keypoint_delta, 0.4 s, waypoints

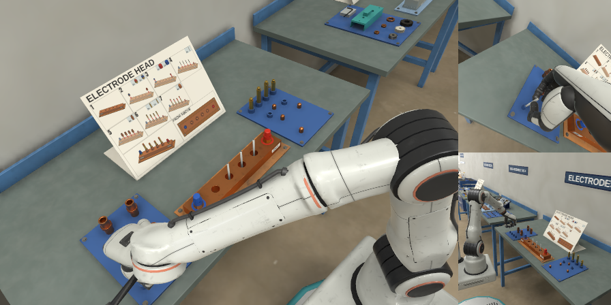R -268 764 326, -1 100 0, -75 0 66, 0, tips 24 54 155, 26 78 157, 9 62 105, -14 57 93, -31 55 84. Base. Camera 826, -5 73 68, 100 7 0

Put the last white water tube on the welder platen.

R500464501504501497497501503t500503499i500497499m500499491r500500493l500502494 B500500500
